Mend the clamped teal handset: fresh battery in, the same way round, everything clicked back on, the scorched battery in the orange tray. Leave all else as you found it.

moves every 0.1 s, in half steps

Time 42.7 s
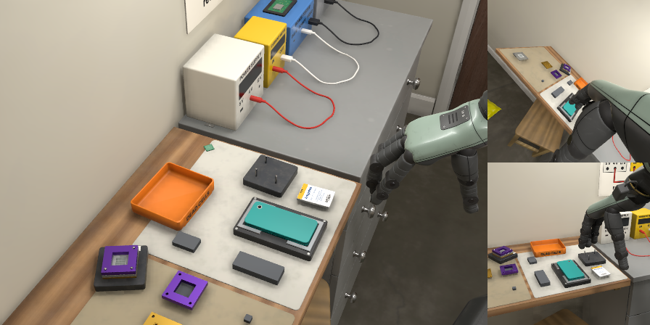C542 R567661407500600499402500518115t519487648i527625649m505626650r484626645e655663432

hold
B504500500
B514500500
B526500500
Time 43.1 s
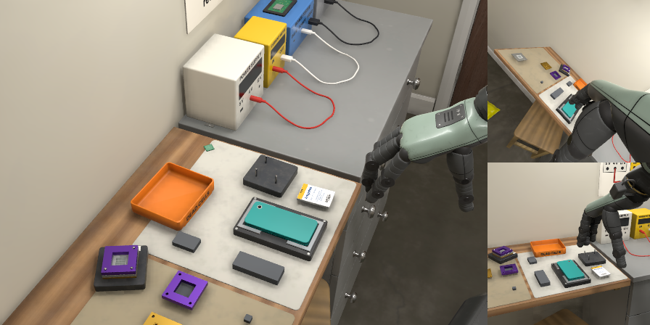C542 R564661408499600499402500518115t519487648i527625649m505626650r484626645e653663432

B537500500
B546500500
B551500500
B552500500
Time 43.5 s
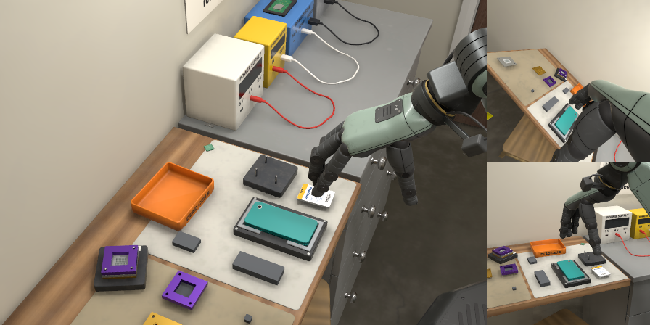C542 R543662411500600499402500518115t519487648i527625649m505626650r484626645e634663436

B549500500
B542500500
B532500500
B520500500
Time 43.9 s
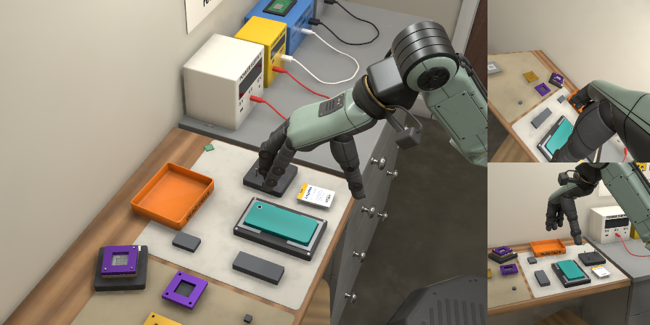C542 R526662414501600499402501518115t519487648i527625649m505626650r484626645e616663439

B508500500
hold
hold
hold
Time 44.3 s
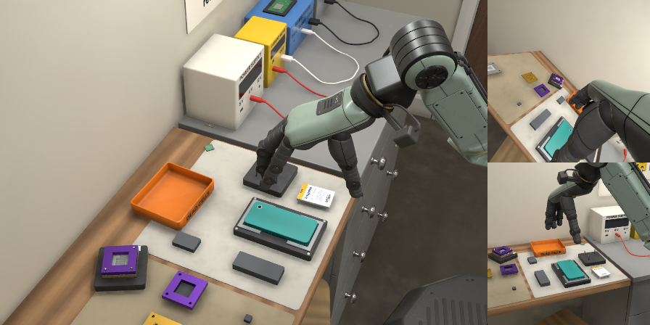C542 R526661414500600499402500518115t519487648i527625649m505626650r484626645e614663439

hold
hold
Ri498500500m500490500r500497500
Ri496500500m500464493r500471500
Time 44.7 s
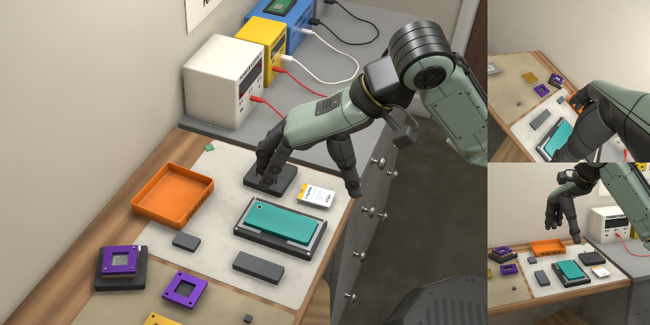C542 R526661414500600499402500518115t519487648i526625649m505618650r484623646e614663439

Ri494500499m501438469r501436480
Ri494500499m502443451r502433450
Rm504468451r503458443
Rr502487462
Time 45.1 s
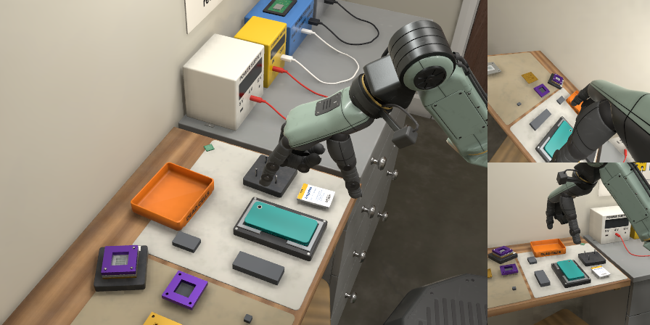C542 R525661415500600499402500518083t519487647i519625648m508553596r486549592e614663439

hold
Rm500500497r500499493
Rr500500495
hold
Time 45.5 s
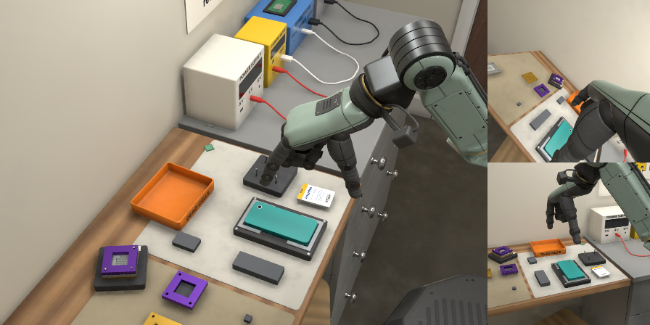C542 R525661415500600499402500518083t519487647i519625648m508553590r487548581e614663439

hold
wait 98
R500502502500498500500i500498501
R495516506500484500500t500504501i500490502
R489530511500468500500t500507501i500486502
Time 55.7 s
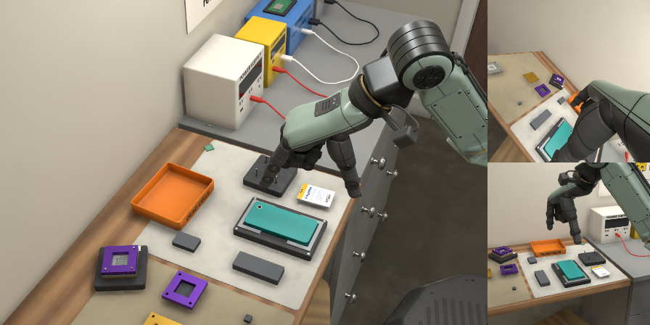C542 R525663415500600499401500513080t520488648i519621649m508553590r487548580e614663441

R486536517500462500500t500509501i500486501
R486536517498462500500t500510500i500490500
R488538517498464502500t500510500i500490498
R488538517500464502500t500510500i500490493
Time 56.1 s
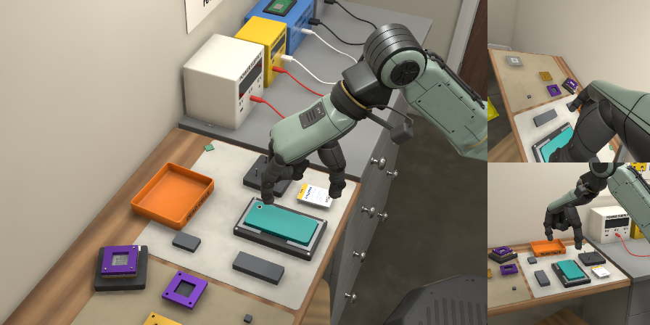C542 R522671418501600499401501484058t520501649i519604650m508553590r487548580e618665446

R486536517500462502500t500510499i501490487
R484536516500462500500t500510495i501496491
R484538518498462500500t501511488i501498493
R484538518498462500500t501509494i500498499
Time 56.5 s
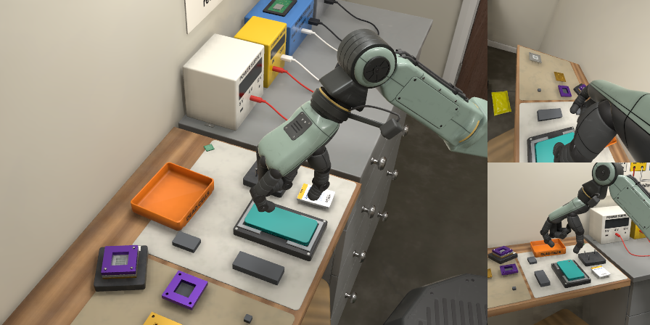C542 R519679422501600499411501455039t520515643i521594638m508553590r487548580e618665450

R482534516500464502500t500510502i501490496m500500497r500501497
R482534516500464502500t500499500i500500499m500499500r500501500
R484534518500464500500t500500495i500502500m500500501
R484532518500462500500t499504495i500498500m500500499r500500499
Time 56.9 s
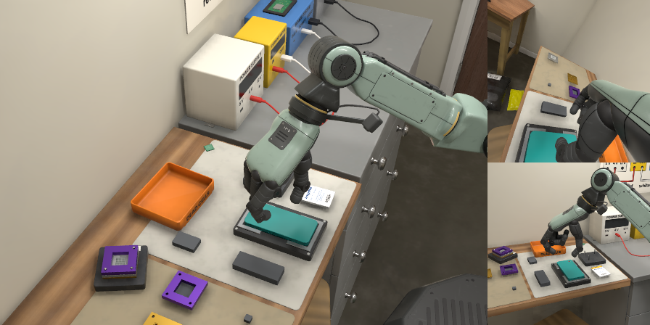C542 R516687425501600500427500432033t521520640i521591636m508552589r487549580e613663452

R482532518500462500500t499497497i500502500m500501500r500499500
R484534518500464500500t500498500i500501500
R482532520500464500500t500497497i499504501m500500501r500500501
R482528518500466500500i500502500
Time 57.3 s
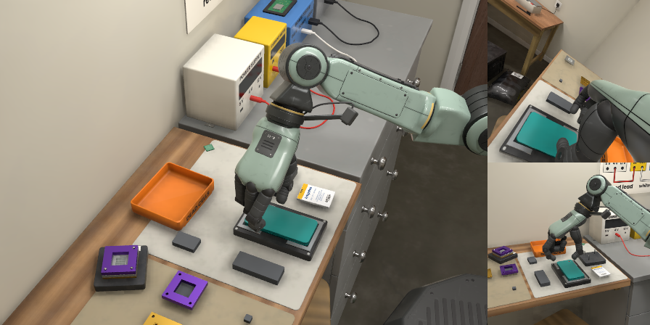C542 R512695430501600500450500414034t520519637i521592636m508553589r487548580e605660455

R489516511500480500500i500501500
R496504504500494500500t500500499
hold
hold
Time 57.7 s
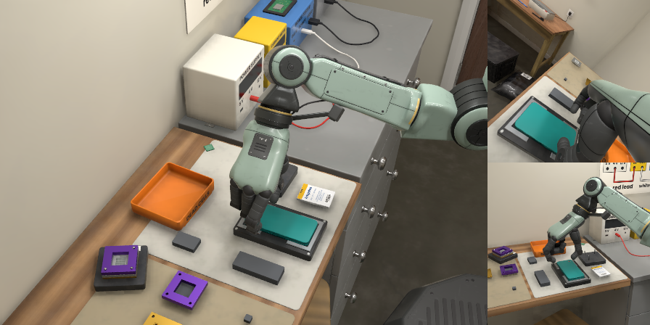C542 R510697431501600500458500409035t520519635i521593636m508553589r487548580e601659456

R516508502
R528518503500502500500
R532522504
R526520505500502500500
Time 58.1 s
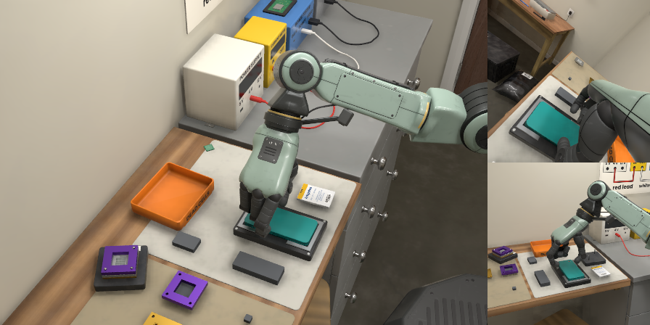C542 R515700431501600500457500410035t520519635i521593636m508553589r487548580e607661456

R514520502
R504516500
R500510500
hold
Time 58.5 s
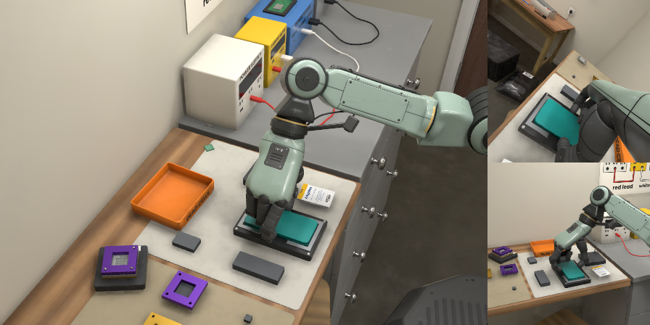C542 R517703432501600500457500410035t520519635i521593636m508553589r487548580e609662456

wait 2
Ri500498497
Ri501495494
Ri501492495
Ri501491498
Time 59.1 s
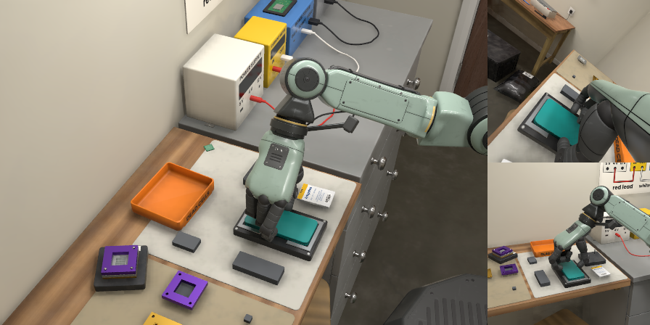C542 R517703432501600500457500410033t520519635i522589631m508553589r487548580e609662456

Rt500505499i500497500
Rt501514497i501491497m500500497r500500497
Rt502523495i502484494m500500496r500500496
Rt502522495i503481493m500500496
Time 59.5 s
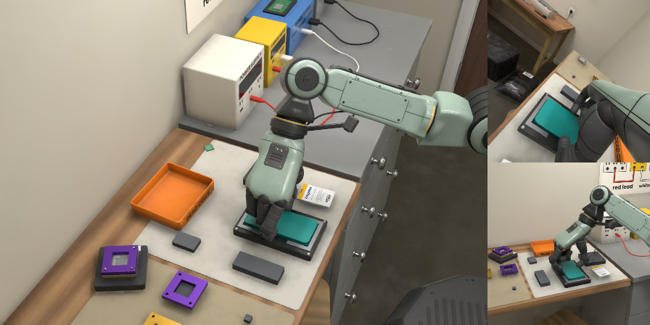C542 R517703432501600500457501410031t520522634i522590632m508553586r487549576e609662456

Rt502521494i503480492m500500496r500500497
Rm500500496r500500497
Rm500500496r500500497
Rm500500496r500501497
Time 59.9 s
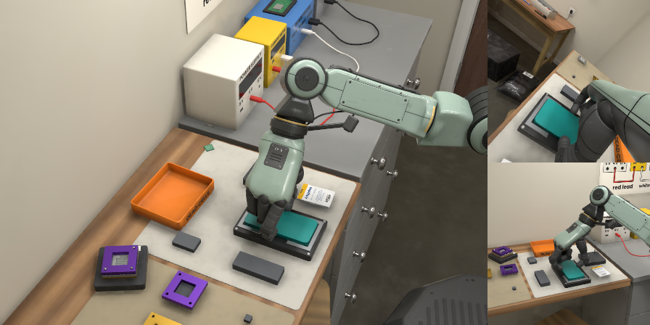C542 R517703432501600500457501410031t520522634i522590632m508553581r487549573e609662456

Rm500500496r500501497
hold
Rm500501497r500501497
R502500500
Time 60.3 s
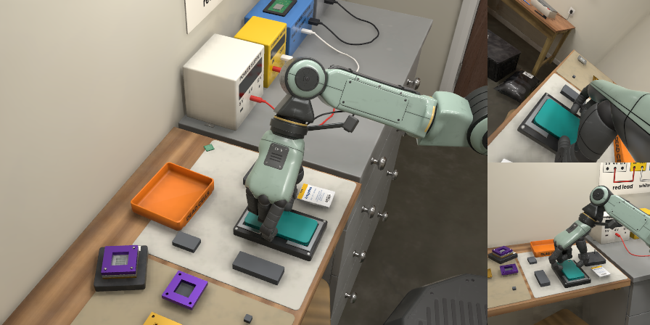C542 R517703432501600500457501410031t520522634i522590632m508554577r487550569e609662456

hold
R502498500t503521494r500502499
hold
R502496500
R502494500
hold
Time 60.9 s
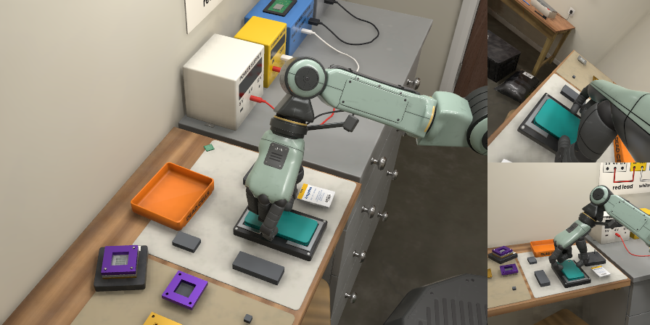C542 R517702432501600500457501410031t520522634i522589632m508554576r487552568e609662456

R502492500
R502496500t502517496i503485494r500499500
R500498500
R500498500m500500501r500499501
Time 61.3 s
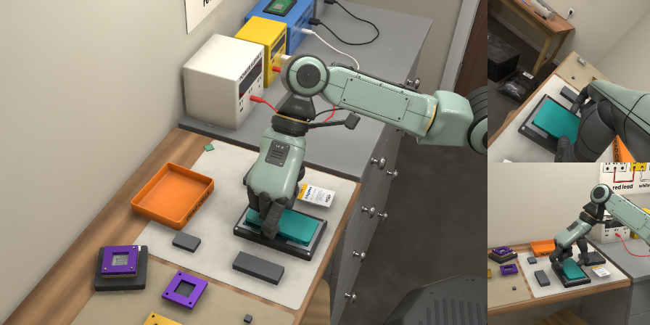C542 R517702432501600500457500410031t521522634i523588631m508554576r487551568e609662456

R500496500t501514497i501488496m500500502
R500494500t501510497i500491497r500499502
R500492500t501507498i500495498m500499503r500499502
R498492500t501503499i500498499m500499504r500499503
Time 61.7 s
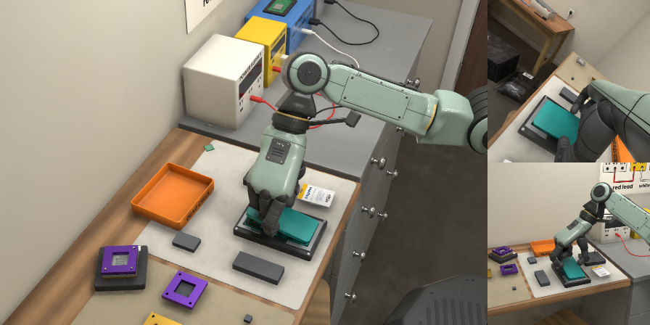C542 R517700432501600500457500410030t521522634i522588631m508553579r487550570e609662456

R498490500m500499504r500499504
R500490502t501505495i501496498m500500504
R500488502t501506495i501495498r500500502
R500488500t501506496m500500501
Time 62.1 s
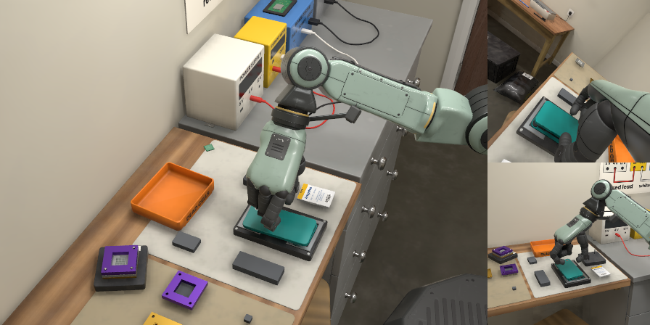C542 R517698432501600500457500410023t522527630i523584629m508553584r487549574e608662456

Rt501504497i501496499
R500498500t501500499i500501501m500500506r500499506
Rt500502500i500498502
Rt500505501i500495502
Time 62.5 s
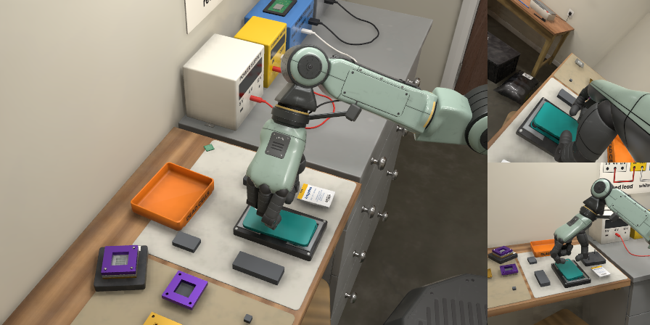C542 R517697432501600500457500410019t522529629i523582630m508553589r487548579e608662456

Rt500509501i501491501m500500501
Rt500510500i501495500
Rt500508500i501495500
Rt500499498i500495498m500500499r500500499
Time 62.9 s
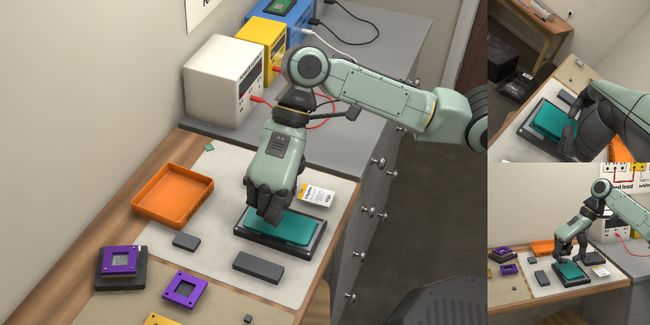C542 R517697432501600500457500410004t523540629i524574631m508553589r487549580e608662456

Rt500497498i500495498
Rt499492502i499504502
Rt498486506i497517506m500500501
Rt498487506i497521506r500500501
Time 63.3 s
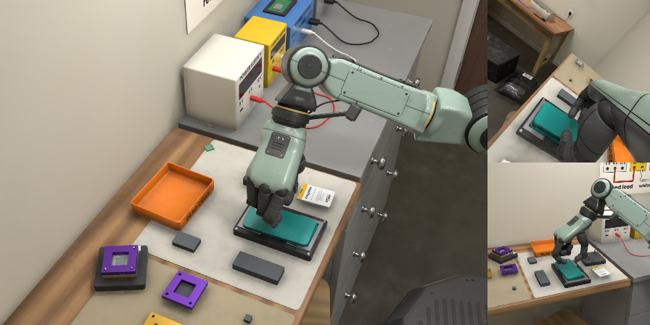C542 R517697432501600500457500410021t521528632i522583634m508553589r487549579e608662456

Rt498488504i498515503
hold
hold
Rt501499500
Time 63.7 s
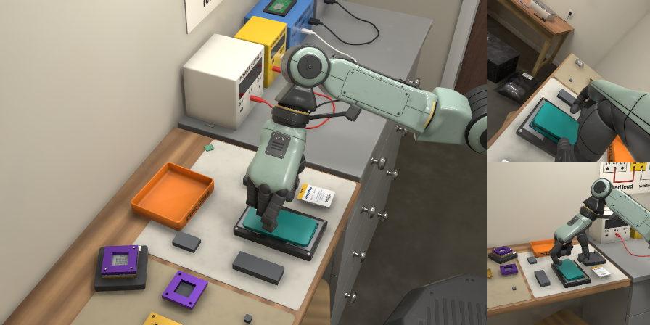C542 R517697432501600500457500410035t520519635i521593636m508553589r487549580e608662456

Rt500500499
Rt501500500
hold
hold
R499504494504498498500t499497504i499503504
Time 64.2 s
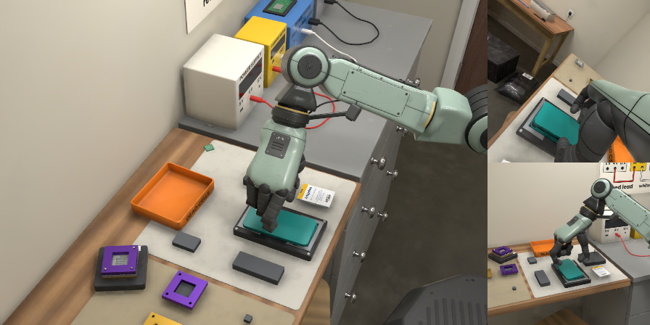C542 R517697432501600500457501410035t521519635i521593636m508553589r487549580e608662456

R495508489508496497500t499497506i499504506
R495512489511496495500t499498504
R497514494510496497500
R498514498506498499500
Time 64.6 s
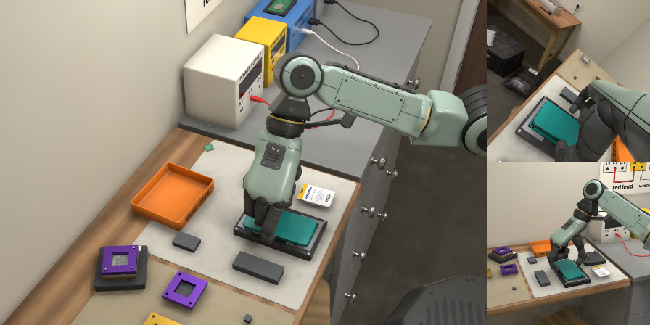C542 R516700430504600508460509409040t520516640i520597642m508553589r487549580e606661454

R500512500502500498500t500499501
R500512500
R500510498
hold
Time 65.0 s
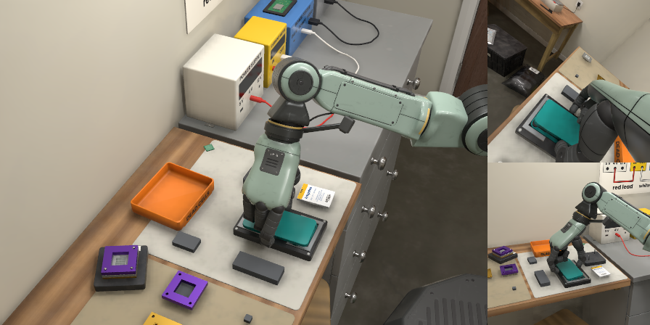C542 R516702430505600508460509409040t520515641i520597642m508553589r487549580e605661454

hold
hold
Rt501504494i501496494
Rt502507488i501497496
R500502500t502509489i499499501
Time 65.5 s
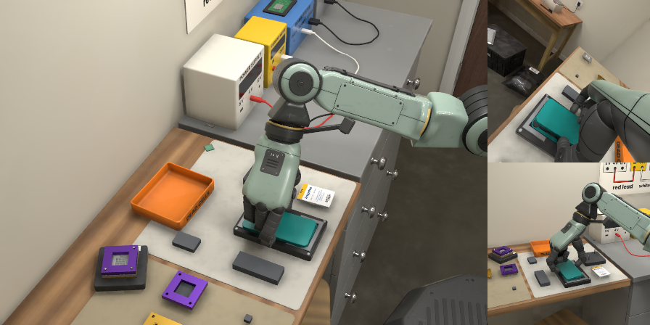C542 R517703430505600508460509409033t521521632i521594638m508553589r487549580e606661454

Rt501510494i499502504
Rt500506499i499501501
Rt500504502i502489496m500500498r500500498
Rt500510500i503479493m500500496r500500496
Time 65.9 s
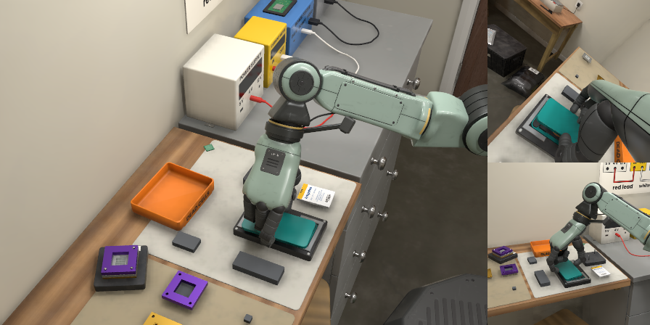C542 R516702430504600508460509409030t521524631i520594638m508553588r487549579e606661454

Rt501517497i504472491
Rt501519495i503478494m500500496r500500496
Rt501520494m500500496r500500497
R502502502m500500496r500500497
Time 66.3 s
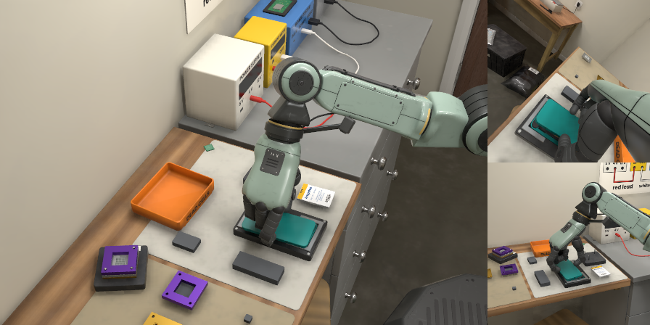C542 R516702430504600508460509409029t521524633i521591637m508553583r487549574e606661454

R502498502m500500496r500501497
R500496502m500500496r500501497
R500492502
R500488502m500500497r500501497
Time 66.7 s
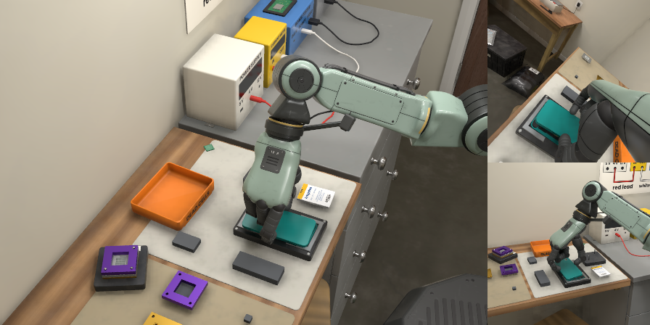C542 R517701430505600508460509409029t521524632i521591638m508553578r487550570e605661454

R498482500
R498476500t502519494m500501498r500501498
R500478500
hold
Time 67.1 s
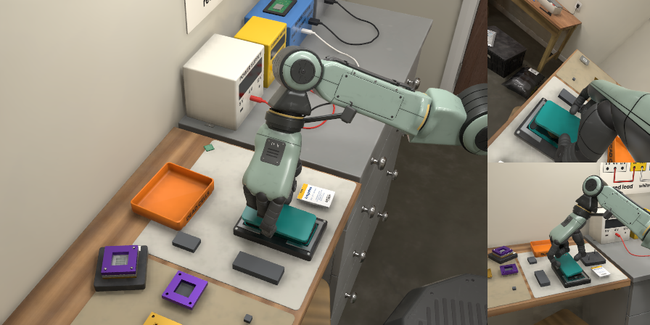C542 R517697430504600508460509409029t522524632i521591638m508554576r487551568e604660454

hold
hold
R488500479498500500500
R477500455496500500500
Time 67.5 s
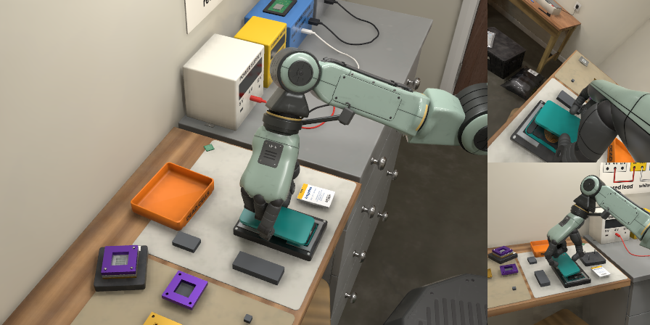C542 R515697427505600507460508409029t522525632i521591638m508554576r487551568e603660454

R469500434492502499500
R466502424488504501500
R468510428488504501500
R473520441488502501500
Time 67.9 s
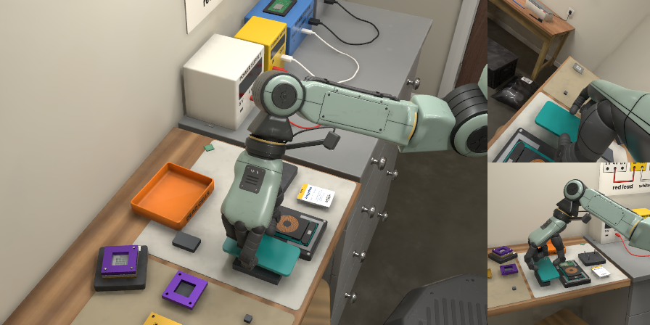C542 R508698411506600500458502409029t522525632i520591638m508554576r487551568e598657449

R484528466
R497532490494502501500
R502526500
R502518502
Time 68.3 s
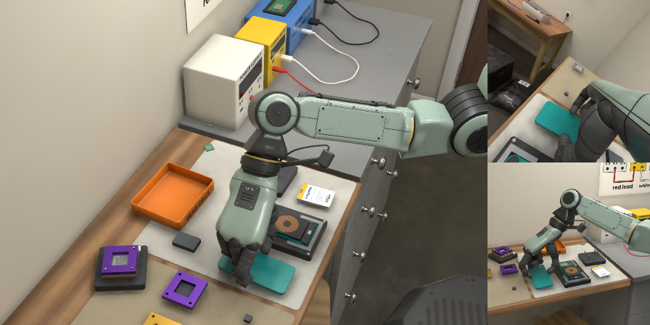C542 R506704408506600496457499410029t522525632i520591638m508554576r487551568e597657449

R500510500
R500504500
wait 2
Rt500510497i501489497
Rt500499500i500499500
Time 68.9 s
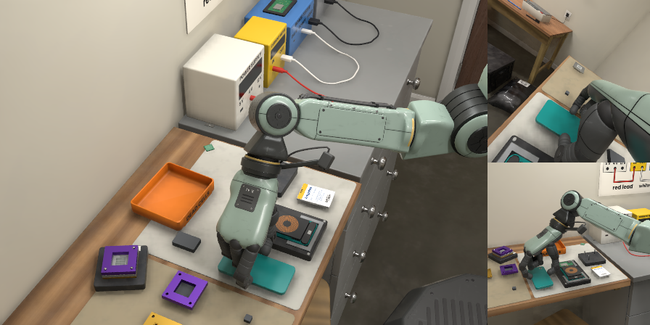C542 R506705408505600496457498410029t522525632i520591638m508554576r487551568e597657449

Rt500499501i500500501
Rt499499503i500501503
Rt498499504
Rt499499504i499502504
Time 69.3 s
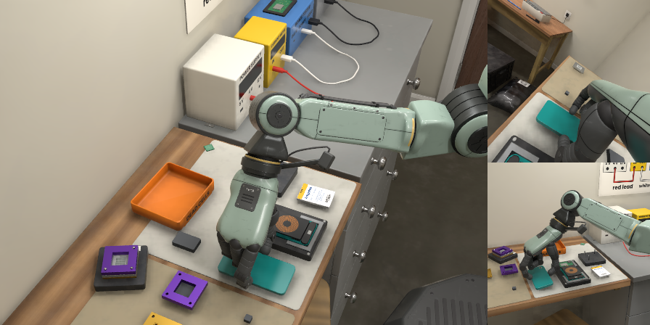C542 R506705408505600496457498410031t521523635i520592641m508554576r487551568e597657449

Rt497498505i499504505
Rt499498504i499504505
Rt500499503i500502503m500500501r500500501
Rt501497502i500500499m500499506r500498505
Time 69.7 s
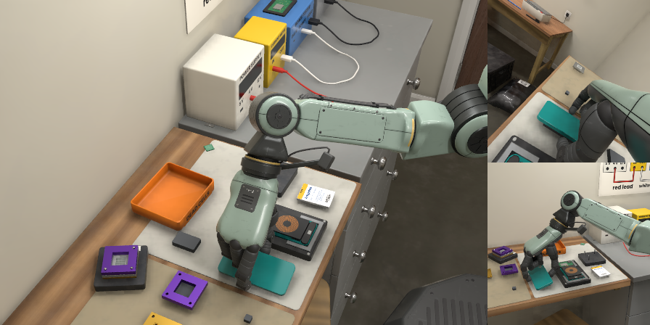C542 R506705408505600496457498410035t520521640i519596646m508554577r487551569e597657449

Ri500500497m500499506r500498506
Rt500497501m500499505r500499504
Rr500500502
hold
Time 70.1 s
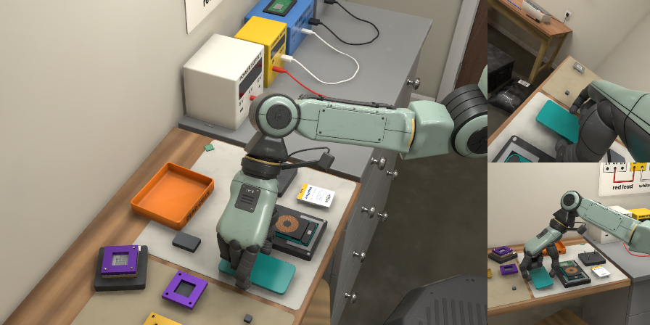C542 R506705408505600496457498410038t520517642i519596643m508552583r487549574e597657449

R500496500
R498490502
R498482502
R500476500t500499500m500500502r500500501
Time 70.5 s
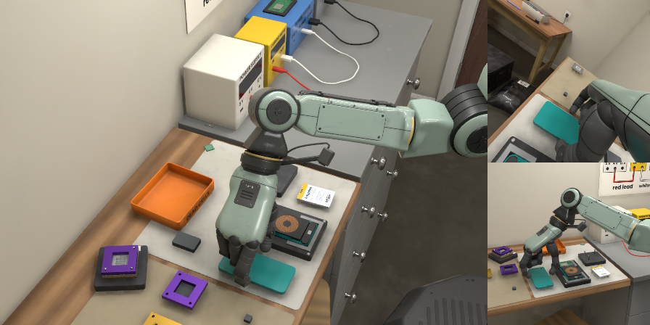C542 R506702408505600496457498410038t520517642i519596643m508552583r487549574e597657449

R500480500i500501500m500500504r500500503
R500490500t500498500m500500505r500499504
hold
Rm500500502r500500502
Rm500500501
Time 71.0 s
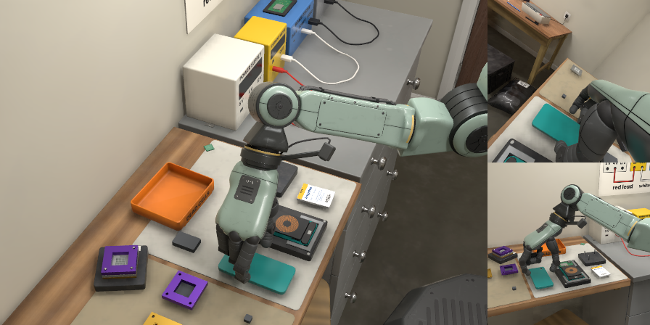C542 R506700408505600496457498410040t520515642i519597643m508552588r487548578e597656449

R507498509t500503494i501497494m500500501r500500501
R517498526502500502500t501505492i502496492
R527500545t501504492i501496492
R535500560504500502500t501503496i500499499
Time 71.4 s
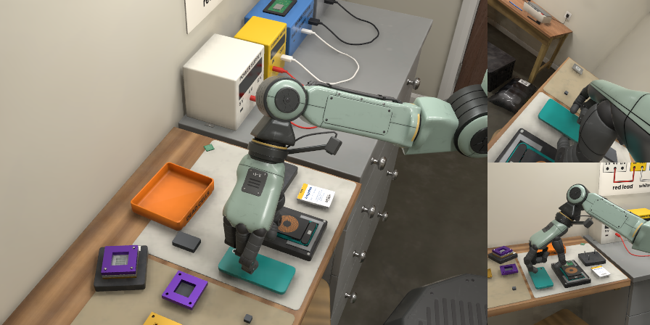C542 R510700414504600497457499410033t521520634i521592635m508552589r487548579e601658451

R541500567504500502500t500504499i500496499m500500499r500500499
R541500563504500502500t500500499i500499498m500500501r500500501
R534502552t500501501i500499500m500501500r500501500
R524508539502500500500t501505499i501495499m500500497r500501498
